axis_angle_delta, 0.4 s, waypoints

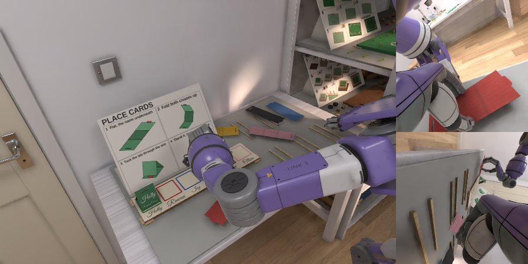R 421 -189 871, 87 6 -50, -10 99 -4, 0, tips 22 44 81, 17 47 124, 6 44 74, -10 40 66. L 378 362 853, 1 0 -100, 95 32 1, 50, tips 15 -14 124, 21 -78 126, 4 -81 125, -12 -76 122. Base. Camera -77 703 1531, 71 -40 -58, -54 -84 -9

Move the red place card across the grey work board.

right thumb: 0.0 0.0 0.0; index: 0.0 0.1 0.1; middle: 0.0 0.0 0.1; ring: 0.0 0.0 0.0
left position: 0.8 -5.6 1.2; rotation: 0.00 0.01 1.00 25.9; gripper: 3.5; thumb: 0.0 -0.3 0.0; index: 0.0 0.3 0.0; middle: 0.0 0.0 0.0; ring: 0.0 0.0 0.0
base: 0.0 0.0 0.0
